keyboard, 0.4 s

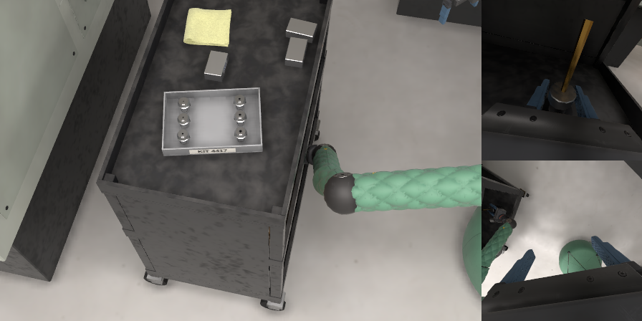R 578 1467 1258, 0 100 0, 85 0 53, 110. L 18 2049 1117, -92 27 27, 28 0 96, 48. Camera 2143, -4 88 47, 100 4 0

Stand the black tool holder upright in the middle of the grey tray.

L> r2 w1 x17
